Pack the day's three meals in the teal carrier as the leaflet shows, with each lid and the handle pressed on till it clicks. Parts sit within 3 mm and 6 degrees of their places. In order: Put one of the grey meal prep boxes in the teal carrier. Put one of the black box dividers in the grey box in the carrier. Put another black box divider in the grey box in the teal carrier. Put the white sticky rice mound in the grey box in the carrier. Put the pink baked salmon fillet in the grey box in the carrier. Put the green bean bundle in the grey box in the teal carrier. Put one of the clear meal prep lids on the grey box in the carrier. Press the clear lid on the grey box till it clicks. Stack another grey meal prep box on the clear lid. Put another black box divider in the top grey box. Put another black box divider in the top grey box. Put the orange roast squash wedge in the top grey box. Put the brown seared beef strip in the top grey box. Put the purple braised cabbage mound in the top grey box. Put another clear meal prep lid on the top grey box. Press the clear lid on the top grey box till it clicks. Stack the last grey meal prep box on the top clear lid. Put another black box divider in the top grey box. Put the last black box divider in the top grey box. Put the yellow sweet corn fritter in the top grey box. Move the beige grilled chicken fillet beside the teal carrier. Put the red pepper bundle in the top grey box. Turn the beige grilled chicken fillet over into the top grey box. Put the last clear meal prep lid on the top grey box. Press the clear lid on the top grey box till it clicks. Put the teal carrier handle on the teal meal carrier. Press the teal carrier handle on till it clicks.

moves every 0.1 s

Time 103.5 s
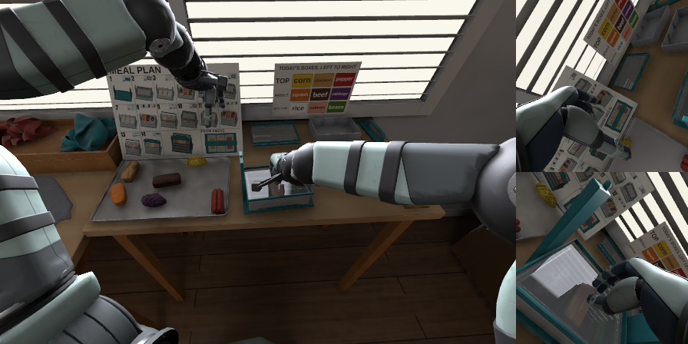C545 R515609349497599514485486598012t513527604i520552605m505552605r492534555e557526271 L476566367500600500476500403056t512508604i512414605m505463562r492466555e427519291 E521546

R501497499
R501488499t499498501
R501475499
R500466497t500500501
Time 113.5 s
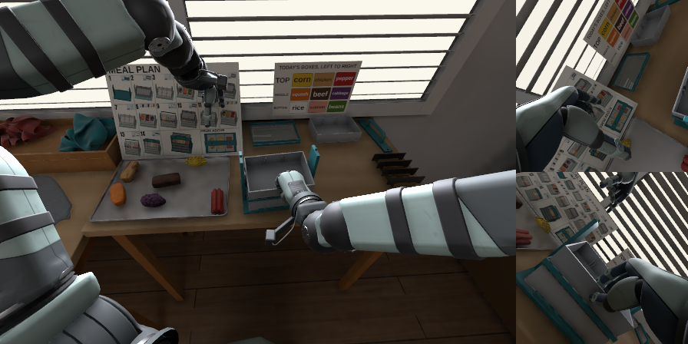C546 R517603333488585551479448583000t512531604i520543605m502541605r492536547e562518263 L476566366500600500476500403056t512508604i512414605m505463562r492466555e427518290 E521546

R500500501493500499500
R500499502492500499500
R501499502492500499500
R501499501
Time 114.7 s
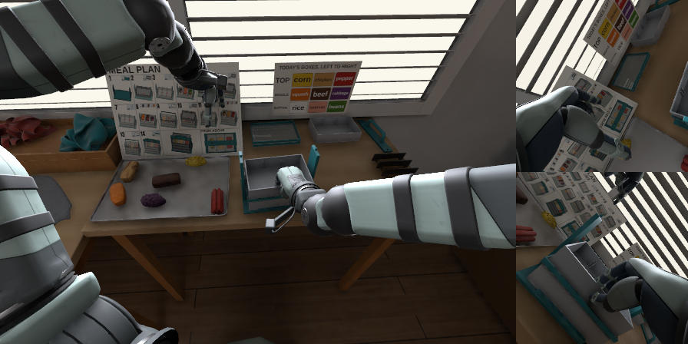C546 R517603335489591540478458588002t512530605i520544605m502543606r492536547e563517262 L476566366500600500476500403056t512508604i512414605m505463562r492466555e427518291 E521546

hold
Rt500499499i500501499m500501499
Ri500501499m500501499
Rt500495500i500506500m499505500
Rt500494500i500507500m500508500r500499504
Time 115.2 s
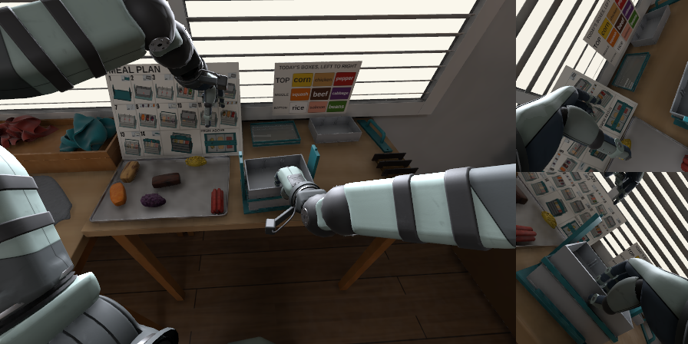C546 R517603335489591540478458588005t512528604i520547605m502545605r492536547e563517262 L476566366500600500476500403056t512508604i512414605m505463562r492466555e427518291 E521546

Rt500496500m501508500
Rt501499500m502505500r500499504
R500494498t501502500m502502500r500499505
R500485498m502501500
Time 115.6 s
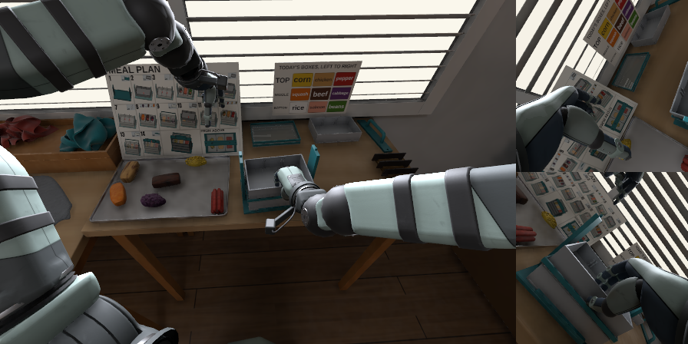C546 R517603335489591540478458588015t512525604i520552605m504552605r492534551e563516261 L476566366500600500476500403056t512508604i512414605m505463562r492466555e427518290 E521546

R503476498t500499500i500503501m501503500r500499504
R506470498500500499500m501503500r500500502
R519476497499502497500
R538491496497503494500i500501500
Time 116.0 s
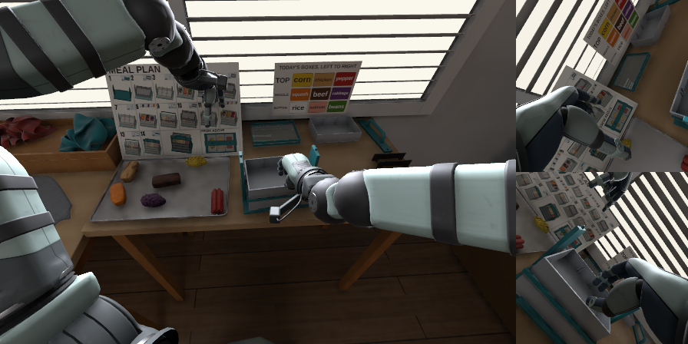C546 R521592335492591540478459589019t512524604i520555606m505555605r492534555e566511254 L476566366500600500476500403056t512508604i512414605m505463562r492466555e427518291 E521546

R550504495496504492500
R554509495496504491500
R554509496496505490500
R553508497496505491500
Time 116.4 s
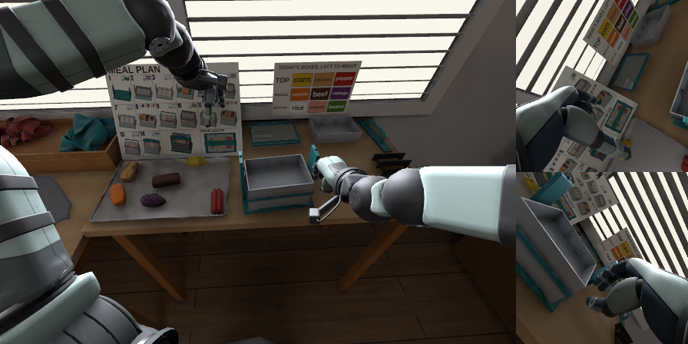C546 R543595333506594535479467592019t512524604i520555605m505555605r492534555e575510249 L476566366500600500476500403056t512508604i512414605m505463562r492466555e426518291 E521546

R553508501496504491500
R553508506496504491500
R553508510496504491500e517510505
R552508515496504491500
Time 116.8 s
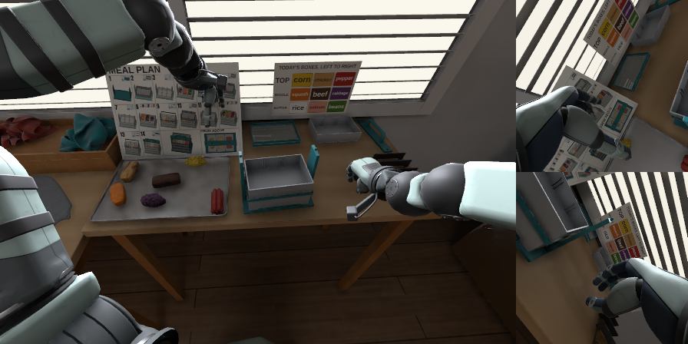C546 R566599336521594528480476595019t512524604i520555605m505555605r492534555e583513249 L476566366500600500476500403056t512508604i512414605m505463562r492466555e426518291 E521546

R551507519496505492500
R549507521496504492500
R548507523497504492500
R547507525497504492500
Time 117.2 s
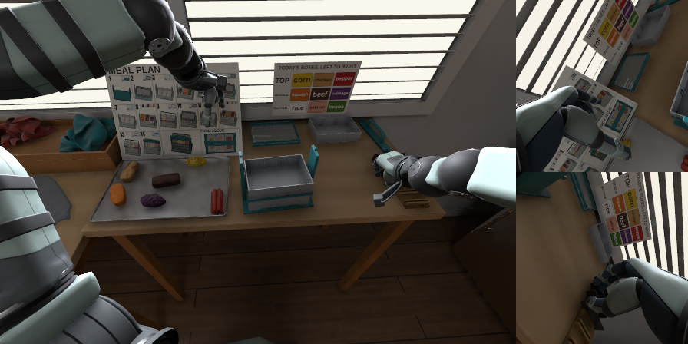C546 R588603345533592521484483597019t512524604i520555605m505555605r492534555e586519255 L476566366500600500476500403056t512508604i512414605m505463562r492466555e426518291 E521546

R547507526497504492500
R547507525497504493500
R539508520497503494500
R525511513498502496500
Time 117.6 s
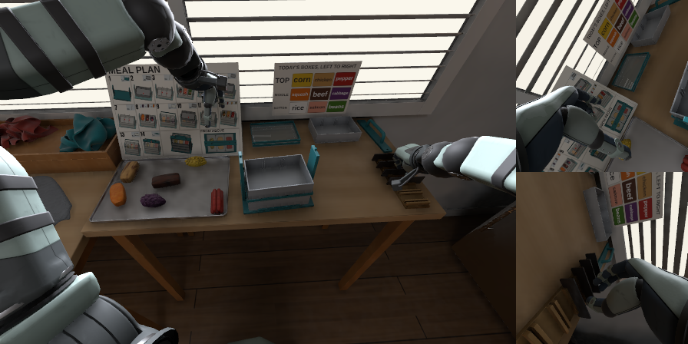C546 R607607356544589515487490599019t512524604i520555605m505555605r492534555e586528263 L476566366500600500476500403056t512508604i512414605m505463562r492466555e426518290 E521546

R512510506
R504505501500500499500
hold
hold
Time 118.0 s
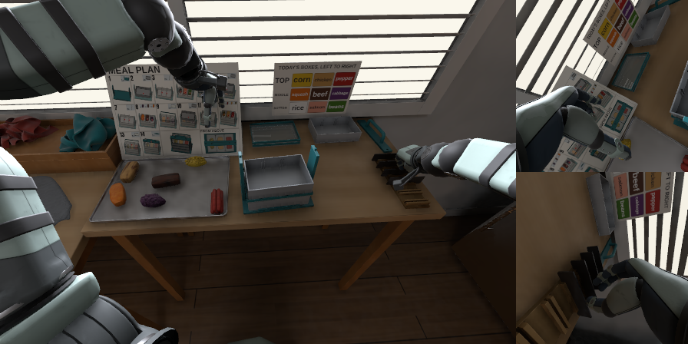C546 R611609358546588514488491599019t512524604i520555605m505555605r492534555e586531266 L476566366500600500476500403056t512508604i512414605m505463562r492466555e426518290 E521546

hold
hold
R499508498
R499516497
R500519497
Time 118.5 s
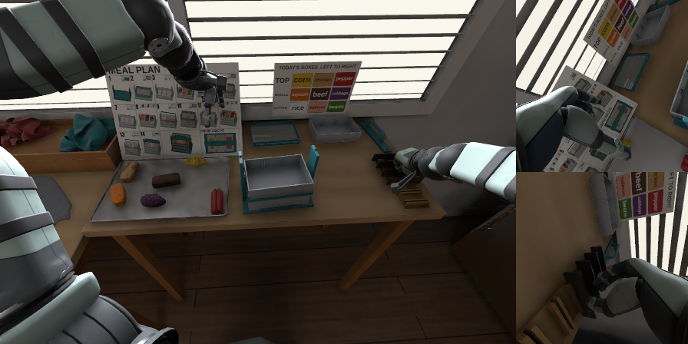C546 R610613358546588514488491599019t512524604i520555605m505555605r492534555e587532267 L476566366500600500476500403056t512508604i512414605m505463562r492466555e426518290 E521546

R500516498t500501500i500498500m500498500
R500510499t500504500i500495500m500495500
R500504499i500495500
Rt500504500i500494500m500495500
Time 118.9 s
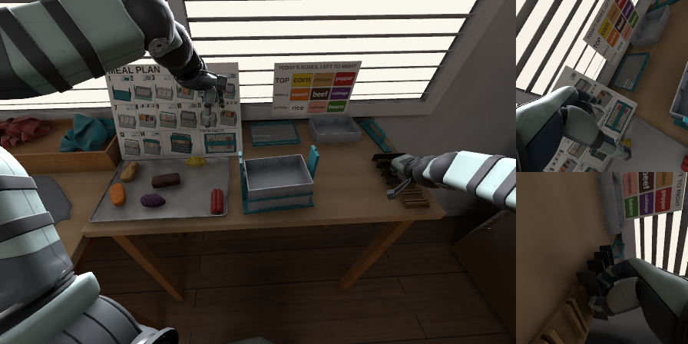C546 R610618358546588514488491599013t512526604i520552606m505552605r492534555e587535268 L476566366500600500476500403056t512508604i512414605m505463562r492466555e426518290 E521546

Rt500504500i500494500m500495500
Ri500494500m500495500
R500500499t500504500i500494500m500495500
Rt500504501i500495500m500495500
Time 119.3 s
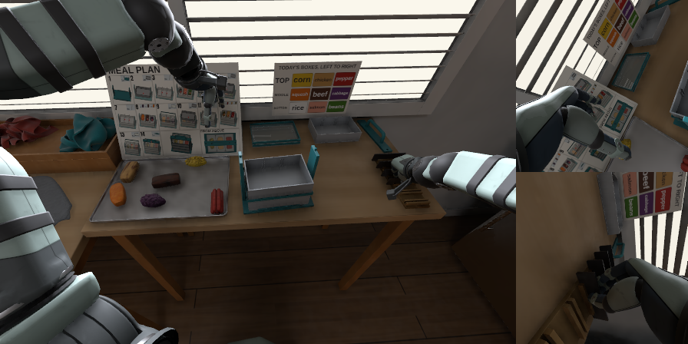C546 R610618358546588514488491599003t513530604i520545606m505546605r492534555e587535268 L476566366500600500476500403056t512508604i512414605m505463562r492466555e426518290 E521546

Rt500504500m500496500
Rt500502499i499497499m500499499
Rt501507497i498495498m500498498r500500499
Rt502511495i498493497m499496497r500500497
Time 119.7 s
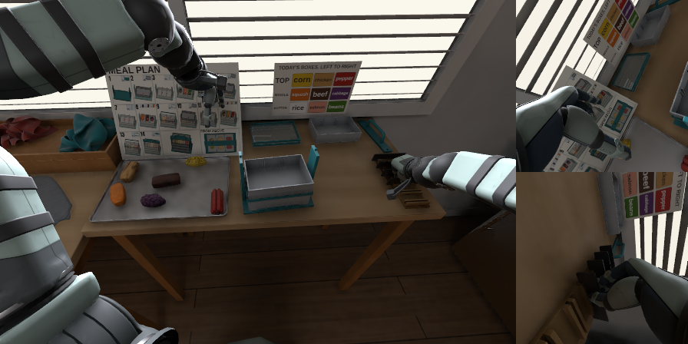C546 R610618358546588514488491599000t512531605i520543606m506544605r492534555e587535269 L476566366500600500476500403056t512508604i512414605m505463562r492466555e426518290 E521546

Rt502512495m499495497
R500497498i498493498
R500490498r500500498
R499481498t501511496i498492497m500495498r500500498
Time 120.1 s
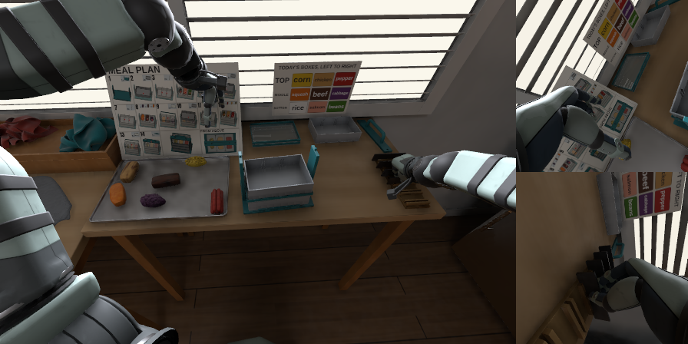C546 R610616358546588514488491599000t513532604i520543606m505544605r492534552e587534268 L476566366500600500476500403056t512508604i512414605m505463562r492466555e426518290 E521546

R494471497501497500500r500500498
R487466496501494500500e499483487
R476470495500489499500i498494497r500500498e500483486
R466476494500484499500e498484486
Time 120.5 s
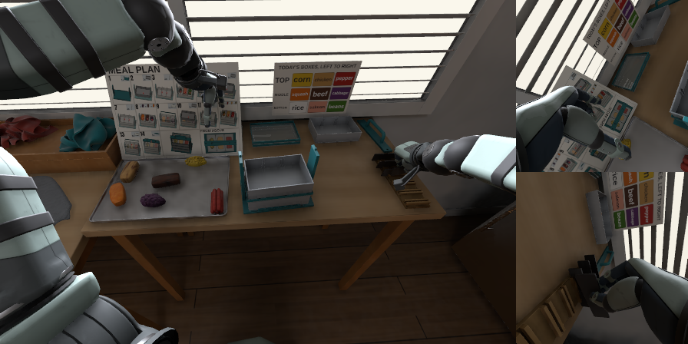C546 R605604357545588518479490597000t512532604i520542605m505544605r492534550e586526262 L476566366500600500476500403056t512508604i512414605m505463562r492466555e426518290 E521546

R462480493501481499500
R462481493501481499500i498494498r500501498
R461481493501482500500
R462481493501482500500
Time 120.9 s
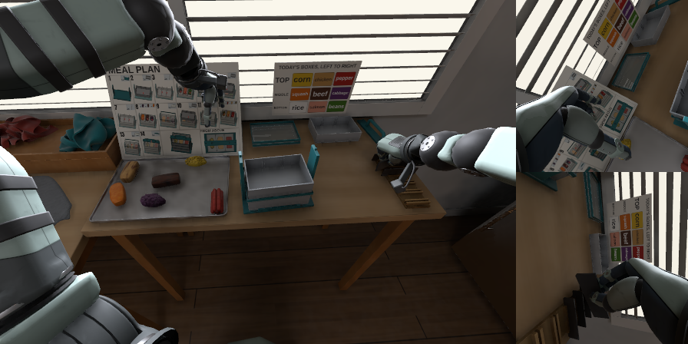C546 R588595354539587531453489588000t512532604i520542606m505544605r492535548e585519256 L476566366500600500476500403056t512508604i512414605m505463562r492466555e426518290 E521546

R462481493501481500500
R462481493500481499500m499494497r500501499
R462481493500482499500
R461481493501482500500
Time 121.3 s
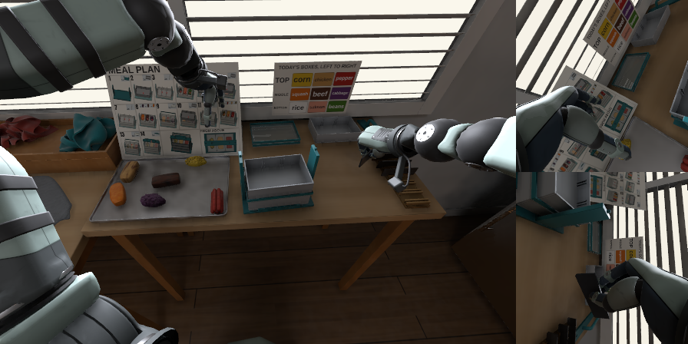C546 R571587352530586542431489571000t512532604i520542606m505544605r492536547e583515252 L476566366500600500476500403056t512508604i512414605m505463562r492466555e426518290 E521546

R462480493501481500500
R463481494501481499500
R463481494501482499500
R461481494501482500500
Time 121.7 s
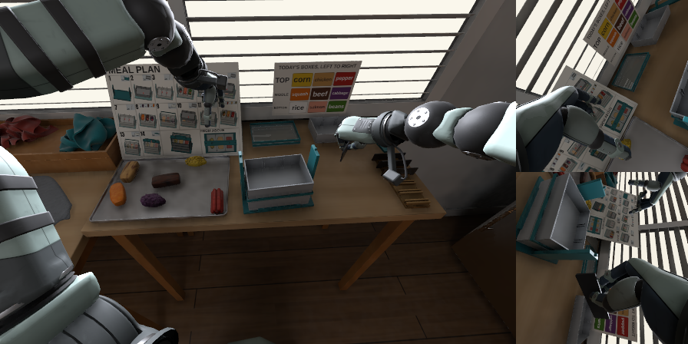C546 R554579350518585550414489549000t512532604i520542606m504544605r492536547e581513250 L476566366500600500476500403056t512508604i512414605m505463562r492466555e426518290 E521546

R462480494501481500500
R462480494501481499500
R463481493500482499500
R463482493500482500500
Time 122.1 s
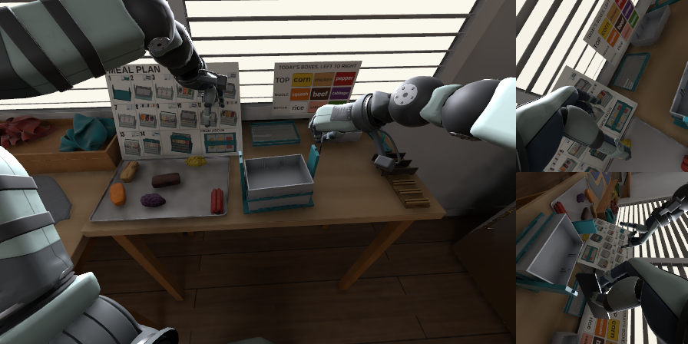C546 R537571348504584554403490524000t512532604i520542606m504544605r492536547e578513252 L476566366500600500476500403056t512508604i512414605m505463562r492466555e426518290 E521546

R463484494501482500500
R463488494501482500500
R463496494501482499500
R466507495501483499500
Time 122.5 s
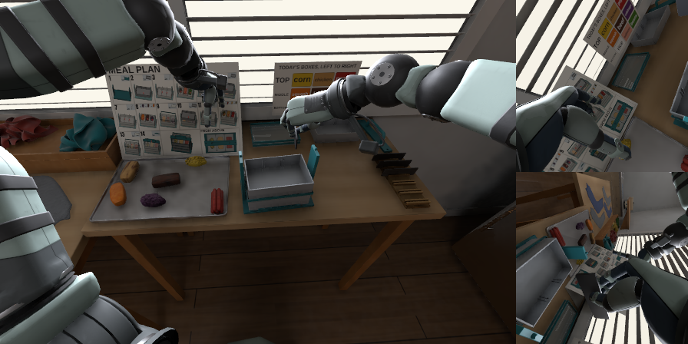C546 R521566345490584554400491497000t512532604i520542606m504544605r492536547e574515257 L476566366500600500476500403056t512508604i512414605m505463562r492466555e426518290 E521546

R471522496501485500500
R478534497501489500500
R487541497501493500500e499517518
R494541497500496500500
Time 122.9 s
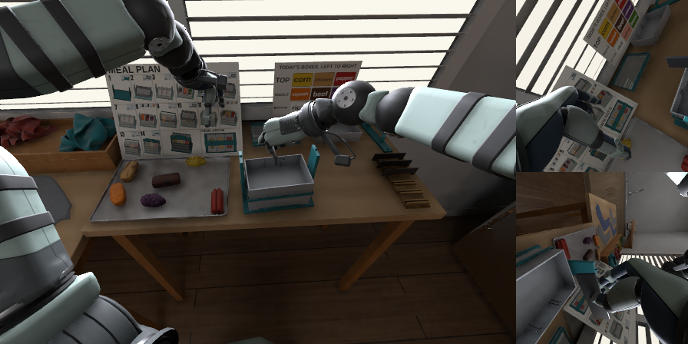C546 R510579344482583552402491480000t512532604i520542606m504544605r492536547e571521264 L476566366500600500476500403056t512508604i512414605m505463562r492466555e427518290 E521546

R498534498
R500526499
R500515498
hold
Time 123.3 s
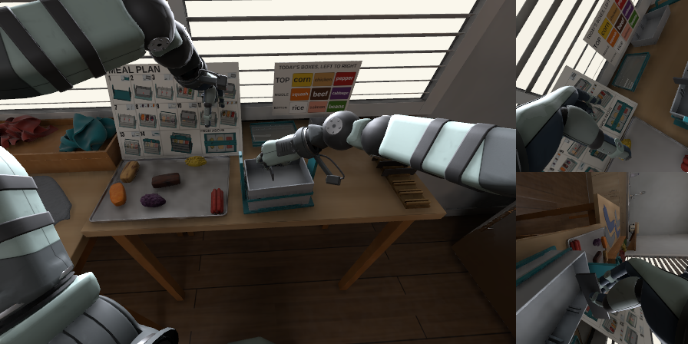C546 R509591344481583552403491479000t512532604i520542606m504544605r492536547e571525268 L476566366500600500476500403056t512508604i512414605m505463562r492466555e426518290 E521546

hold
hold
R501500499500501502500
R501502498499501503500
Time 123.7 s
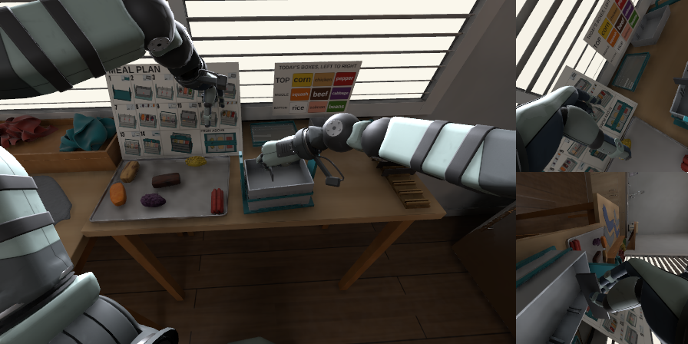C546 R510591344480583552403489479000t512532604i520542606m504544605r492536547e571525268 L476566366500600500476500403056t512508604i512414605m505463562r492466555e427518290 E521546

R500503497499502504500
R499503498499502504500
R500504498499502503500
R500505498500501502500
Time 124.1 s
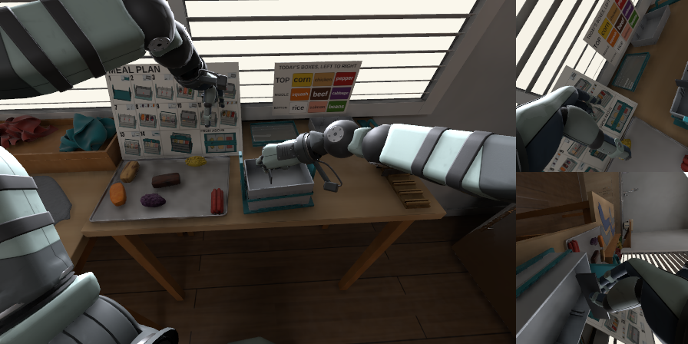C546 R509593343477583551403484482000t512532604i520542606m504544605r492536547e573527269 L476566366500600500476500403056t512508604i512414605m505463562r492466555e426518290 E521546

R501506498
R501506498500500501500
R501504497
R501501496499500500500
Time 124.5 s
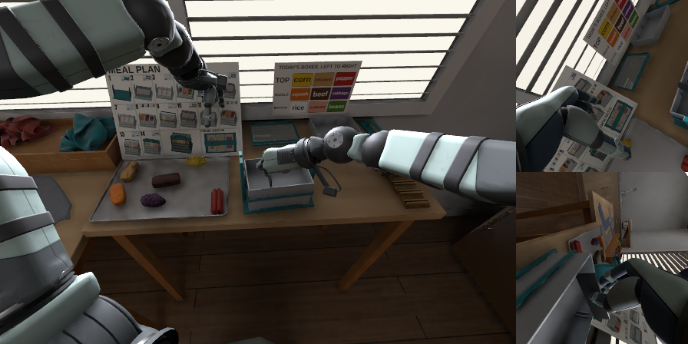C546 R509596343476583551403483482000t512532604i520542606m504544605r492536547e573528269 L476566366500600500476500403056t512508604i512414605m505463562r492466555e426518290 E521546

R501500497495500499500
R500501500492500499500
R500504501494500499500
R500505500
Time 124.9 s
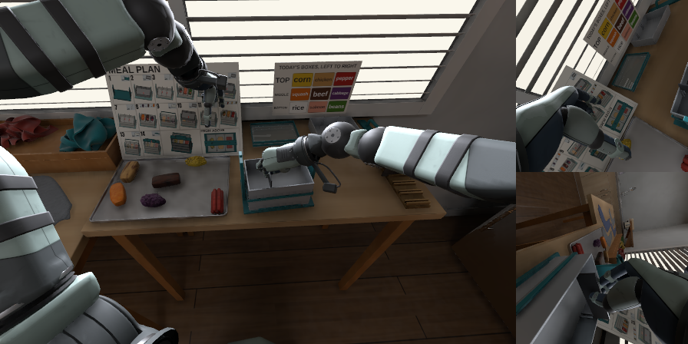C546 R509597343478587543403483484000t512532604i520542606m504544605r492536547e573530271 L476566366500600500476500403056t512508604i512414605m505463562r492466555e426518290 E521546

R500503499
hold
hold
hold
R501506499
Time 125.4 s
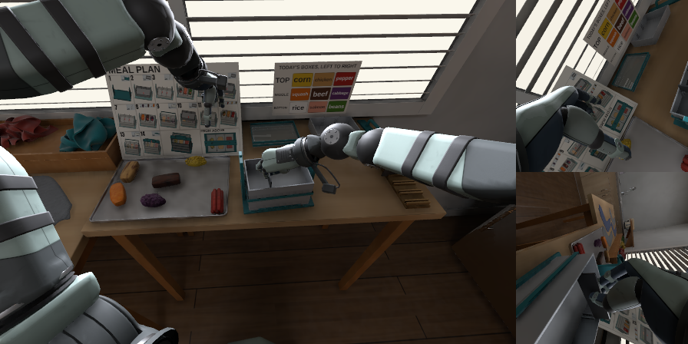C546 R509598343478587544403483484000t512532604i520542606m504544605r492536547e572530271 L476566366500600500476500403056t512508604i512414605m505463562r492466555e426518290 E521546

R501513499
R500516498499500500500
R500514498
R501508499
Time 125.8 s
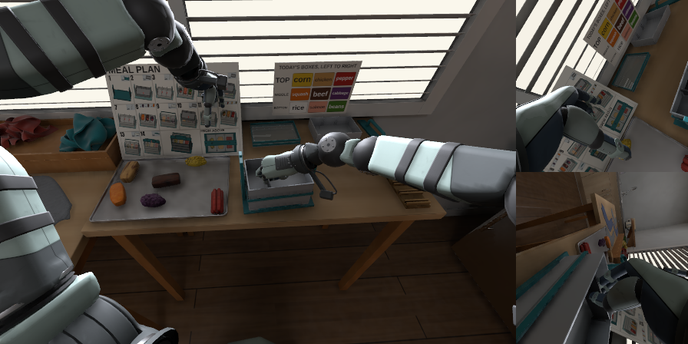C546 R509604343478588543403483484000t512532604i520542606m504544605r492536547e572533273 L476566366500600500476500403056t512508604i512414605m505463562r492466555e427518290 E521546

hold
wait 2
Rt502509498i498494498m500495498
Rt501503499i499498499m500498499
Rt500499500i500501500m500501500
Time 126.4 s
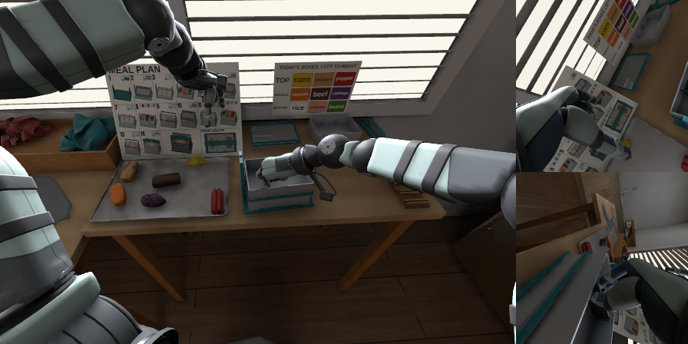C546 R509604343478588543403483484000t512531604i520542606m505544605r492536547e572533273 L476566366500600500476500403056t512508604i512414605m505463562r492466555e427518290 E521546

hold
Ri501502501m500501500
Rt500500499i500503500m500502500
Rt500498500i500505500m500503500
Rt501494500i501509499m500506500r500499503
Ri500509498r500498505
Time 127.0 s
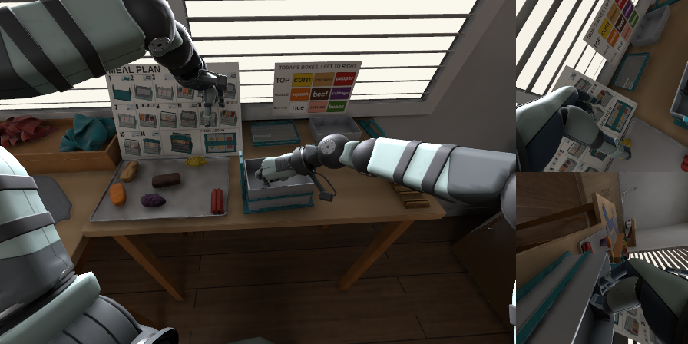C546 R509605343478588543403483484006t512528604i520546607m505548605r492536547e572533273 L476566366500600500476500403056t512508604i512414605m505463562r492466555e427518290 E521546

Rt501497500i500510498r500498506
R500498498t500500501i500504500m501502500r500499505
R500490498t500502500r500500504
R500480498t500502500i500498501
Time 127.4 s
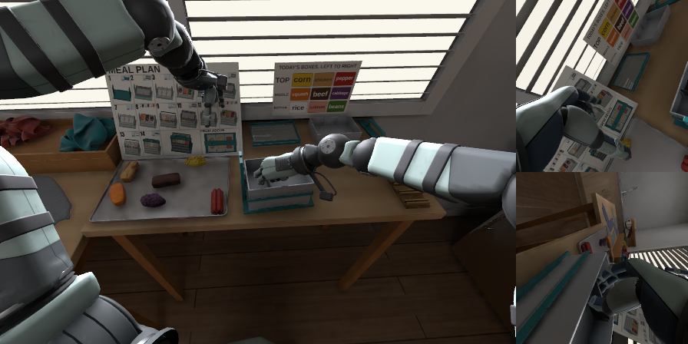C546 R509603343478588543403483484015t512525605i520553605m505552605r492534554e572532273 L476566366500600500476500403056t512508604i512414605m505463562r492466555e426518290 E521546

R500471498
R500464498i500499500r500500501
R501455498
R501448499
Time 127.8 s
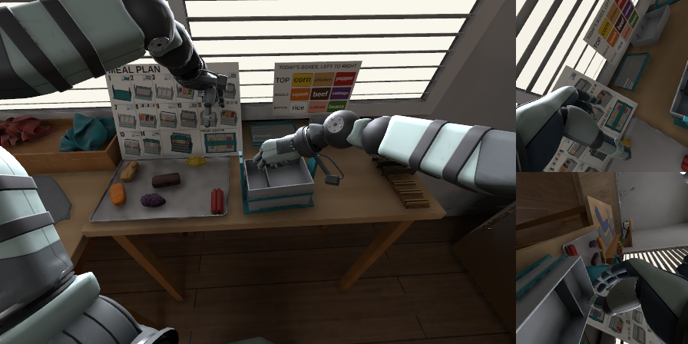C546 R509588343478588543403484484013t513527604i520552605m506552605r492534555e572526268 L476566366500600500476500403056t512508604i512414605m505463562r492466555e426518290 E521546

R504445499500502500500
R510448500500505500500t500498500i500502500m500502500
R521460502500510500500t500497500i500504500m500504500
R533477505500515499500t500497500m500503500
